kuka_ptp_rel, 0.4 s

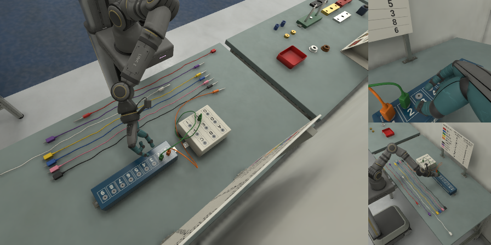R joints -18 55 -61 107 -47 -43 136, 576 -227 98, 64 35 -69, 47 -88 -1, 14, tips 13 21 104, 13 58 105, 6 37 62. Torso joints 578. Base. Camera 804 -329 747, -33 36 -87, 62 78 10

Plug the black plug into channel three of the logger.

PTP_REL {A1 4.02, A2 0.42, A3 -4.91, A4 -6.76, A5 -18.78, A6 -2.76, A7 2.90}
GRIP(12.2)
SET_thumb({thumb_x 0.1, thumb_y -1.1, thumb_z 0.0})
SET_index({index_x 0.1, index_y 0.8, index_z 0.1})
